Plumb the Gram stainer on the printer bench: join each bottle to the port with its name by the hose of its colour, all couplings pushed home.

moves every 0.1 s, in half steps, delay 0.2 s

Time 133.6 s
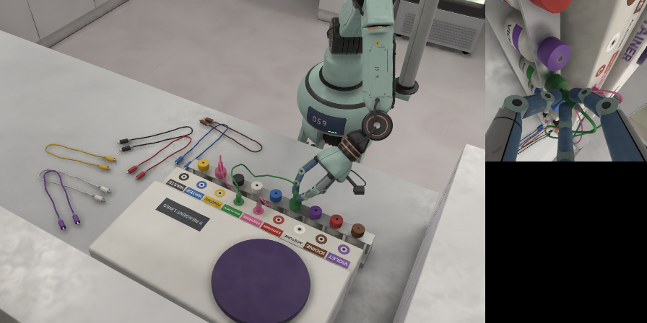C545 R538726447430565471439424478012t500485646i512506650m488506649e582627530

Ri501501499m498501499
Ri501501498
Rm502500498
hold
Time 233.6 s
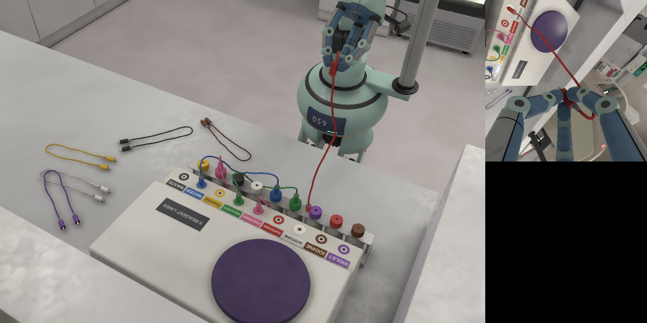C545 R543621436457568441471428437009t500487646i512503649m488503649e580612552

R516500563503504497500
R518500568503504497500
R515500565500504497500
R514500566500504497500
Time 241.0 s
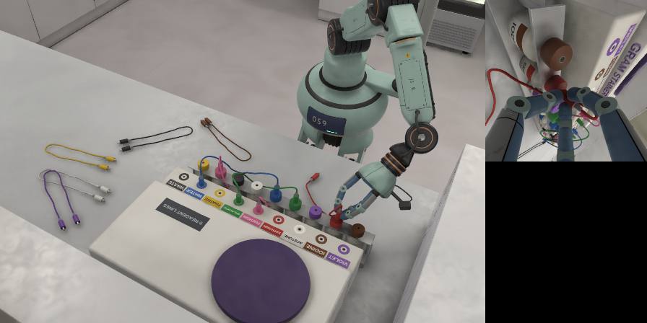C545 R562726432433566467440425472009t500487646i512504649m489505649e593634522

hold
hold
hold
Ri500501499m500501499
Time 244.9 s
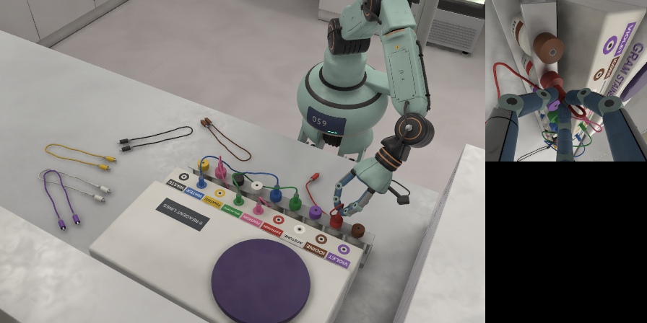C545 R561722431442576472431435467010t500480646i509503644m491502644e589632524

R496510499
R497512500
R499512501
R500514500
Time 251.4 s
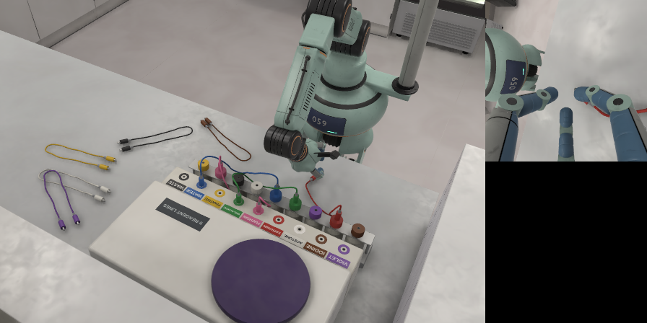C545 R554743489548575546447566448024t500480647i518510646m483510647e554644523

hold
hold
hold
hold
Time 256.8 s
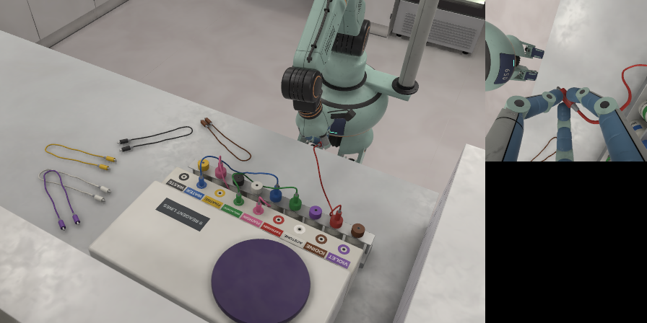C545 R553709481532592524440539430009t500487647i511503649m487504650e564623539

R495420465478500514500
R492422462478502514500
R490426462478502514500
R487426459478502514500
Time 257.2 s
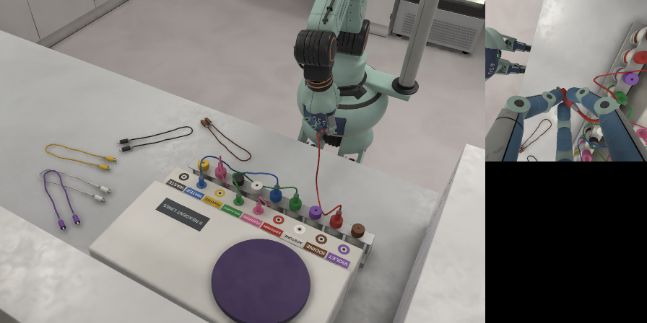C545 R552691473520598509437520425009t500487647i511503649m487504650e569616547

R487426456479502513500
R484428456479504513500
R482430455478506514500
R481432451476506513500
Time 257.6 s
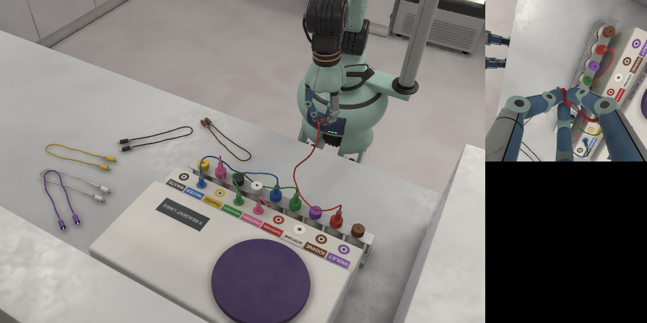C545 R549675463510599492434501425009t500487647i511503649m487504650e571614550

R477436447478506514500
R471444444478508514500
R467450440478512514500
R459462436479514516500
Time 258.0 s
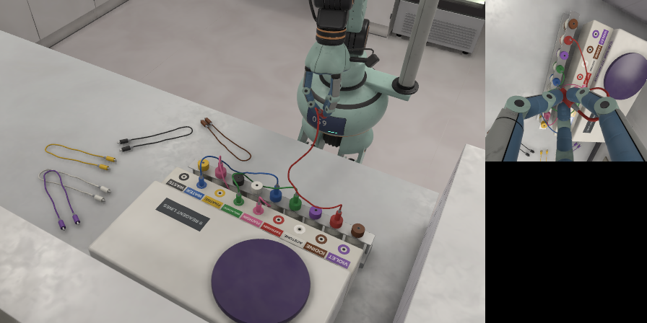C545 R543660452499597475432481429009t500487647i511503649m487504650e571615548

R454478433482516516500
R452502434485518516500
R451522436488520516500
R457542444492522514500
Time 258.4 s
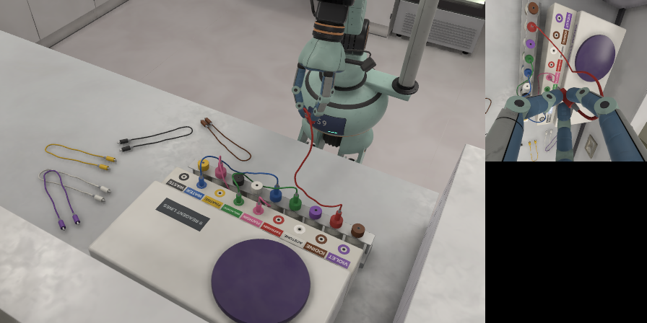C545 R534653437485592463427464441009t500487647i511503649m487504650e569620540

R468560455497520514500
R483574472503518514500
R494584486507516513500
R503588497509514511500
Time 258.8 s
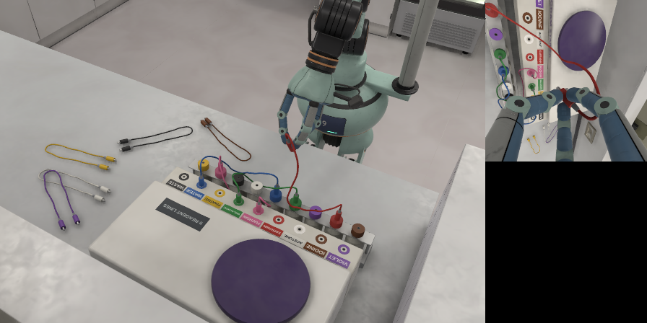C545 R525663426470588464424455454009t500487647i511503649m487504650e568629530

R506592503511512511500
R509592506509510514500
R511592505506510517500
R511590505503508520500
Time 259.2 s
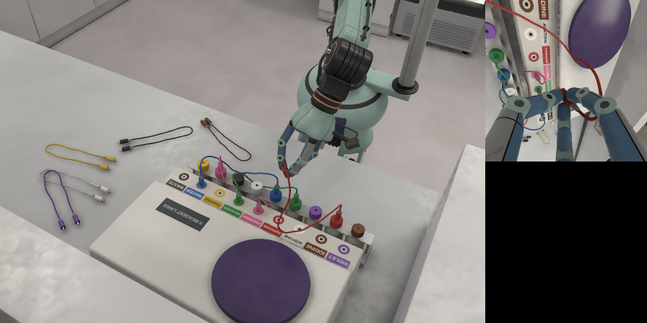C545 R525683426459587474423451458009t500487647i511503649m487504650e570631527

R510584501500504520500
R506562500499502516500
R503538500497500509500
R501518501497500503500
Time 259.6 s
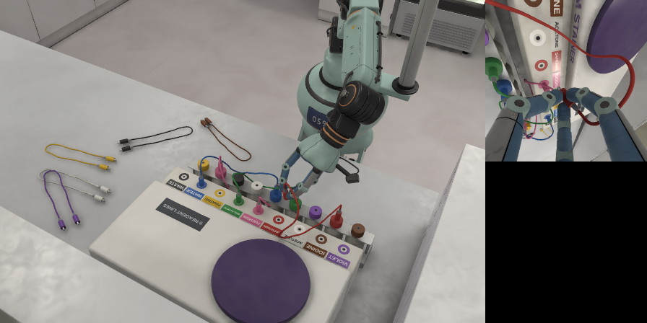C545 R527702426446581477429441461009t500487647i511503648m487504650e574633525

R500506503499500501500
hold
hold
R497508503496500504500
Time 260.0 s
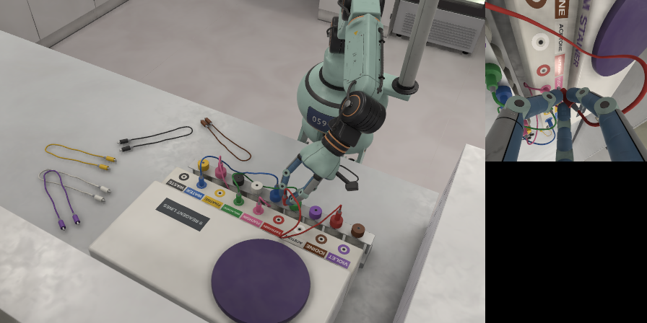C545 R527705427443579476431438462009t500487647i511503648m487504650e575633525

R496520504493498510500
R494534509492498511500
R494542509490498513500
R494542509492498511500
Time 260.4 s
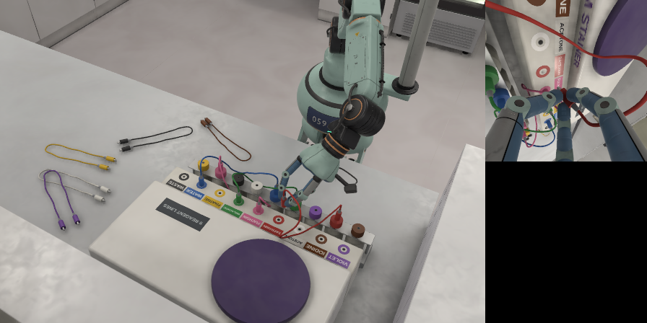C545 R526708427440575473434434464009t500487647i511503648m487504650e575632525

R496540507494498509500
R496530504
R497518503499500501500
R499508501
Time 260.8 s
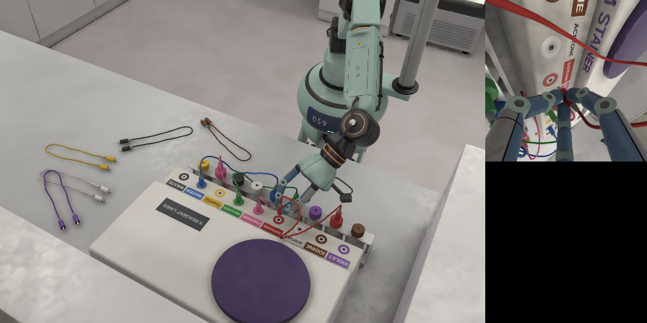C545 R525717429435569468440428466009t500487647i511503648m487504650e575632525

hold
hold
hold
R500502500501500501500
R503506500501500504500
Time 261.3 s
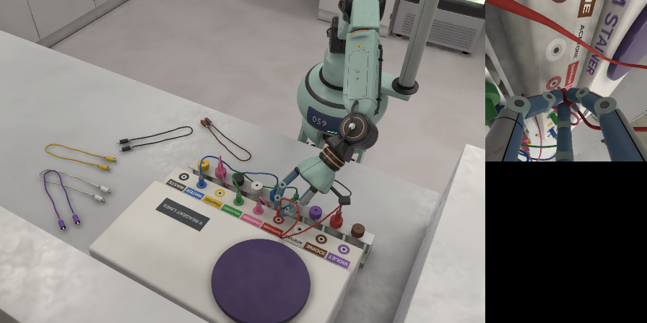C545 R525718429435568468440427467009t500487647i511503648m487504650e575633524

R504508499
R501508499
R500506500
R500506500
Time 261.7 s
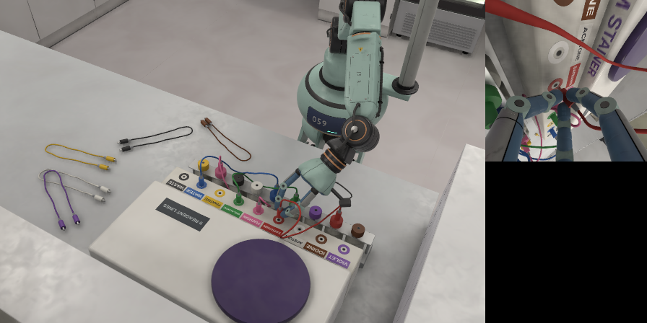C545 R525720429433567468441426466009t500487647i511503648m487504650e576634524

R500506500
R500504500
R500504500
R500506500
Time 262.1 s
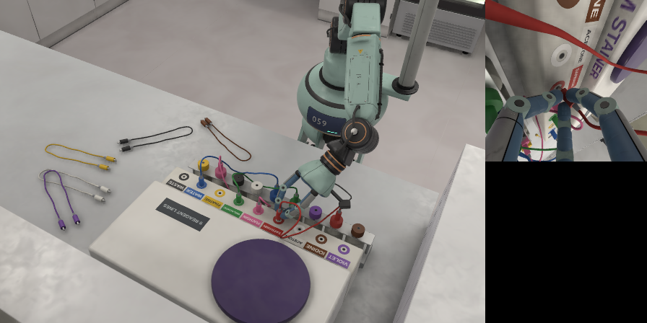C545 R525721429433567468441426466003t500487647i506503647m492504648e576635523

R500500500
hold
hold
hold
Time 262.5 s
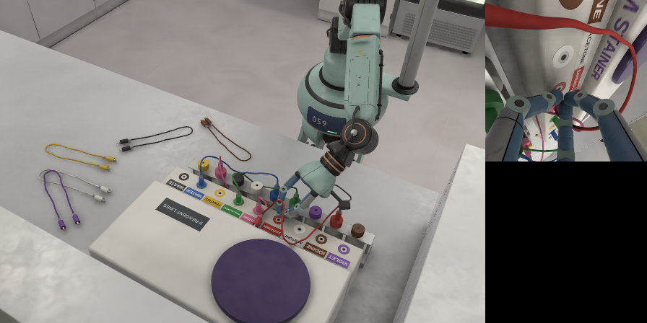C545 R525721429433567468441426466002t500487647i505502646m493503648e576635523

hold
hold
hold
R510486504500496500500i504503500m498502499
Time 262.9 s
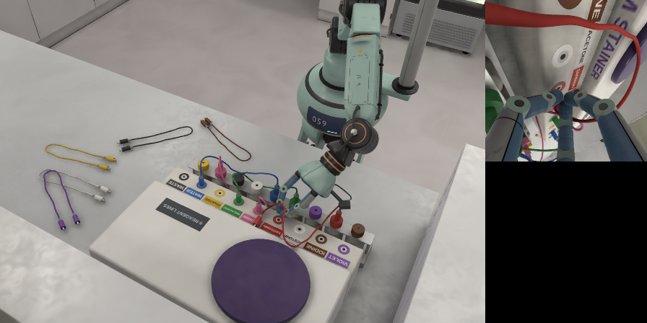C545 R525721429433567468441426466002t500487647i505502646m493503648e576635523

R520468511501492501500t500493500i512508500m489507499
R527452515507482504500
R529444517514474505500
R523446514516472507500t500498500
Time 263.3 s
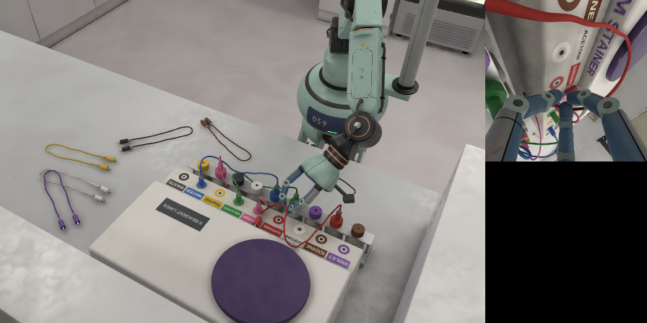C545 R528717430434567466444426463012t500484647i511506646m489506647e576632525

R519454510516472510500
R514462508516472510500
R511466508516472510500
R507470507517472511500
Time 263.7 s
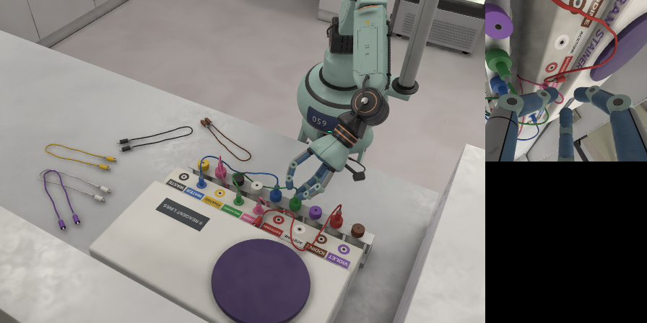C545 R533706433438567460459428444024t500480647i517510646m483510647e578624534

R504476507517472511500
R500478506517474511500
R499480507517474511500
R499482507517474511500
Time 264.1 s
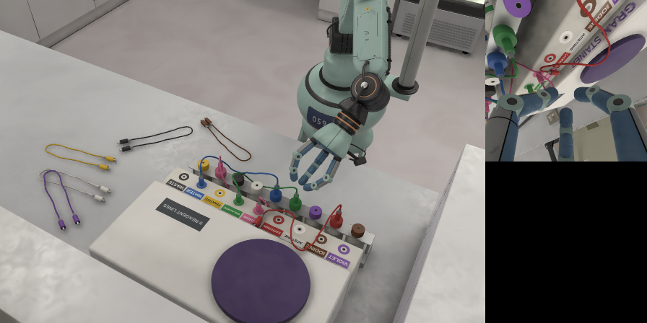C545 R535699434441568455478434428024t500480647i517510646m482510647e579619540

R497484506517474514500
R494486506517474514500
R494488506517474514500
R494490506517474514500
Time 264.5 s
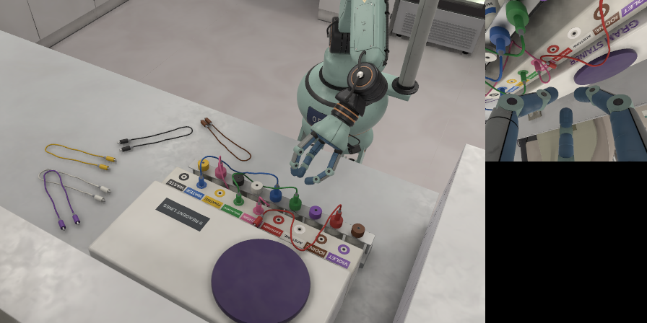C545 R534695436444568453500443418024t500480647i517510646m482510647e578617543

R493490504517474514500
R493492504516474512500
R493494504516474512500
R492494506516474515500
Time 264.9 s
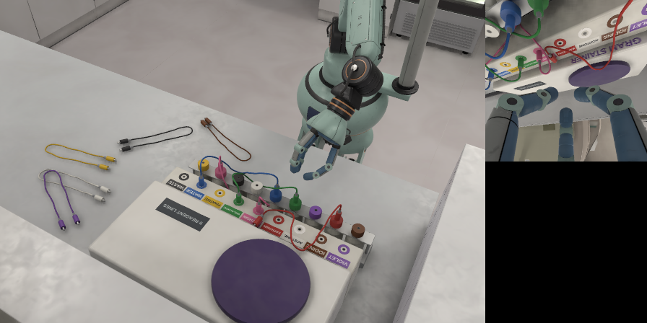C545 R533693437447569451523456413024t500480647i517510646m482510647e578615546

R493494504516474515500
R493494504516474515500
R492496503516474515500
R492496503516474515500
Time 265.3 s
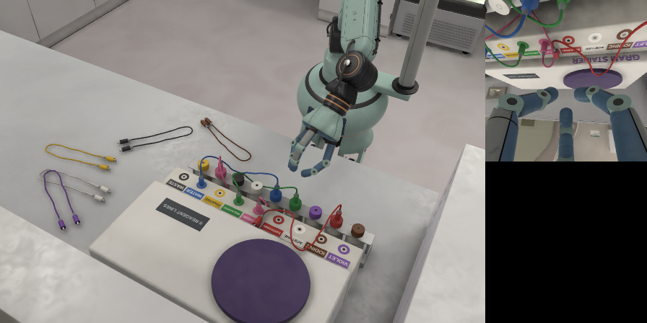C545 R531692438449569449544470416024t500480647i517510646m482510647e577614548

R492496503516474515500
R492498503514474517500
R490498502514476517500
R492498500514476517500
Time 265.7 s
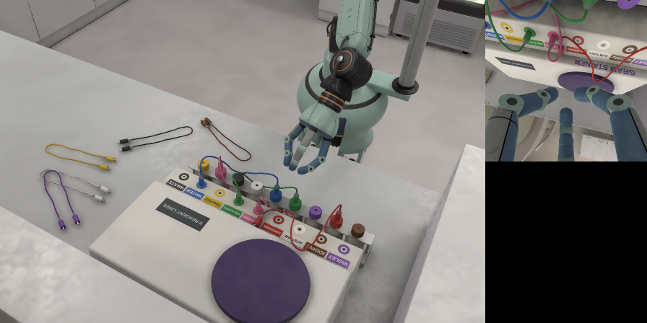C545 R530691438451569447563486424024t500480647i517510646m482510647e576613550

R493498499514474517500
R490500499514474517500
R489500500514474517500
R489500497514474517500
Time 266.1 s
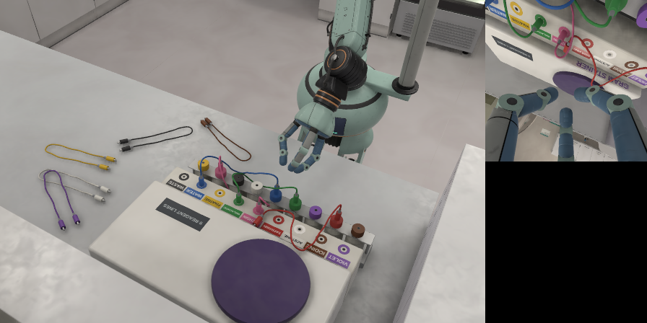C545 R528691438453569445578503437024t500480647i517510646m482510647e575613550

R489500497513476518500
R487502496513476518500
R487502496513474518500
R484502496513474518500
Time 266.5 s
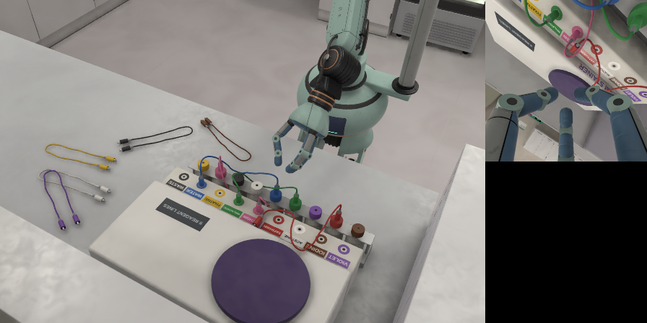C545 R525691438454569443587520455024t500480647i517510646m482510647e574613551

R484502496513476518500
R487502493512476520500
R487502493512476520500
R486502495513476518500
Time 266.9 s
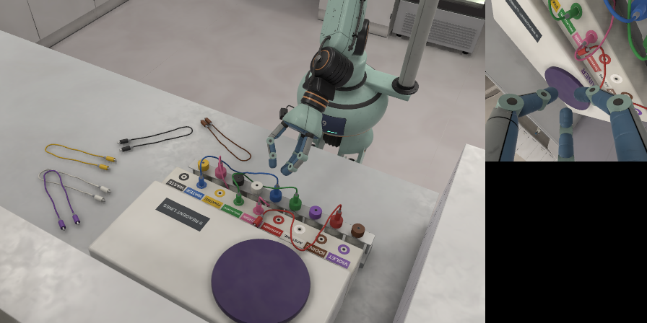C545 R522691437456568441590537475024t500480647i517510646m482510647e573614550

R484504496512476520500
R484506493512476520500
R486508492513474521500
R486508492513476521500
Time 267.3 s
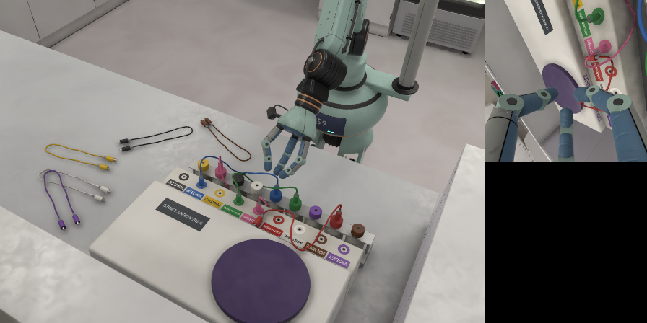C545 R519692435457567440586551496024t500480647i517510646m482510647e571615549

R484510490512476520500
R486512489512476520500
R487514490512476520500
R489516489513476521500
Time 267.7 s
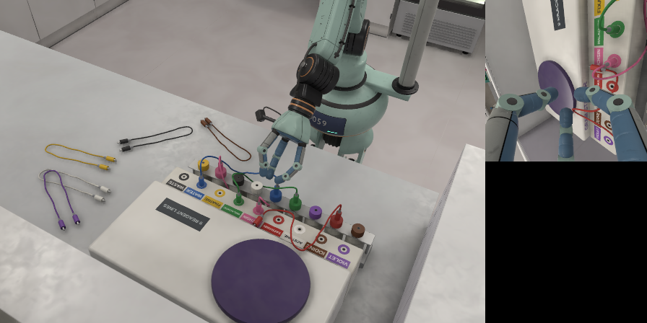C545 R516694433458566438576563517024t500480647i517510646m482510647e569616547

R487516487513478518500
R491510492507486510500
R497504497501496504500
hold
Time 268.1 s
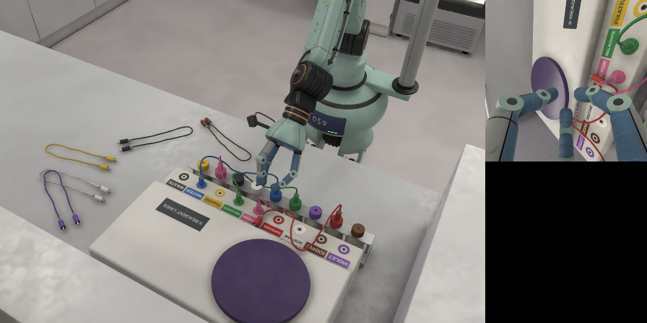C545 R513698431459567437562570535024t500480647i517510646m482510647e567619544

R501500501
hold
hold
R499506499503496503500
R496512496506490506500
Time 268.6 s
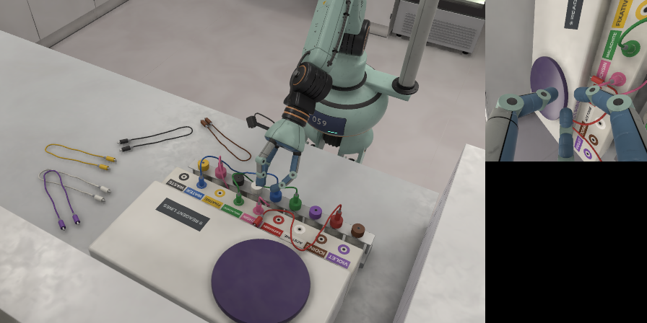C545 R513698431459566437561571535024t500480647i517510646m482510647e567619543

R493522490510486510500
R491530489512482514500
R491536489512480514500
R491540489513480513500
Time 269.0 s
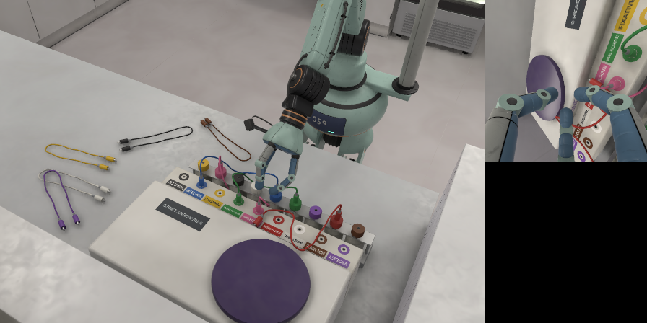C545 R512700430460567437555572542024t500480647i517510646m482510647e566621542

R493544493513484510500
R494544494510488507500
R496540496507492504500
R496536499506494503500
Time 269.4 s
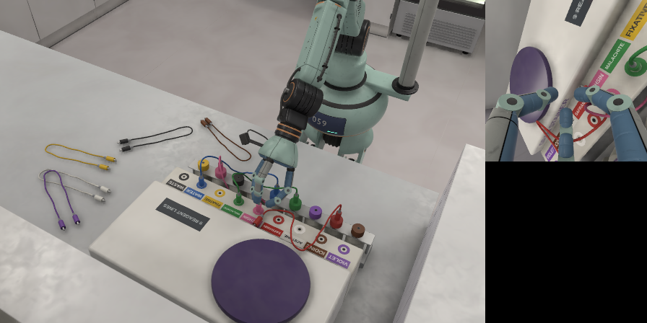C545 R510709427463570439541572556024t500480647i517510646m482510647e563625537

R497526497504498501500
R499518499503500500500
R501510499
R500502500
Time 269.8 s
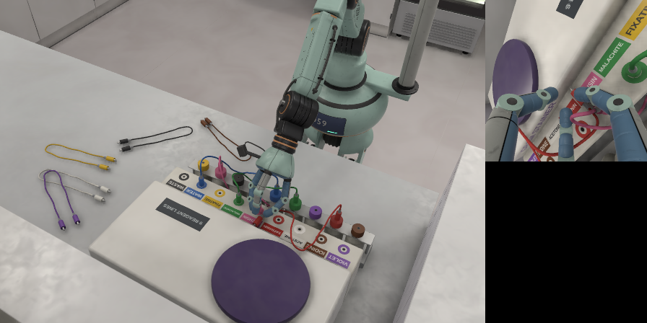C545 R510717427464572440537570561024t500480647i517510646m482510647e561628533

hold
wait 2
R500502500
R500506500
R500510500500498500500
